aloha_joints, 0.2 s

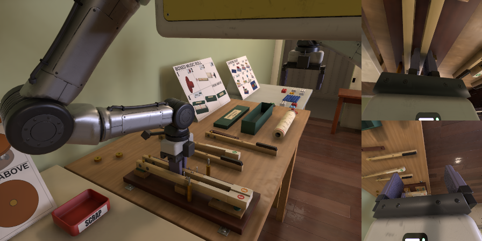R joints 48 3 -54 84 41 -110 57, 517 24 270, 0 0 -100, 0 -100 0, 94. L joints -40 20 -7 126 11 -83 107, 142 271 63, -1 0 -100, 100 -1 -1, 12. Torso joints 518. Camera -351 -65 455, 78 51 -37, 54 -84 -1
[-0.699, 0.355, -0.122, 2.198, 0.192, -1.453, 1.869, 0.13, 0.831, 0.055, -0.934, 1.463, 0.712, -1.912, 0.999, 1.00, 0.518]

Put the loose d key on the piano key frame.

[-0.700, 0.356, -0.124, 2.190, 0.191, -1.438, 1.864, 0.09, 0.831, 0.055, -0.934, 1.464, 0.712, -1.912, 0.999, 1.00, 0.518]
